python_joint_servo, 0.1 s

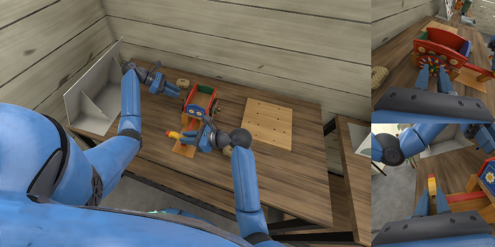R joints -28 7 114 50 -85 132, 411 151 108, 1 87 -50, 100 -1 -1, 19. L joints 27 34 76 64 -110 103, 617 272 126, 22 -84 -50, -97 -26 -1, 24. Torso joints 576. Base. Head 21 55. Camera 97 26 691, 53 21 -82, 36 -93 0
right.servo_j([-0.485, 0.126, 1.998, 0.873, -1.483, 2.298])
right.gripper.move(0.019)
left.servo_j([0.463, 0.597, 1.334, 1.123, -1.915, 1.791])
left.gripper.move(0.024)
torso.move(0.576)
base.move(0.000, 0.000, 0.000)
head.move(0.367, 0.961)

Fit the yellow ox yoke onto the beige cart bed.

right.servo_j([-0.485, 0.120, 1.997, 0.874, -1.477, 2.293])
right.gripper.move(0.000)
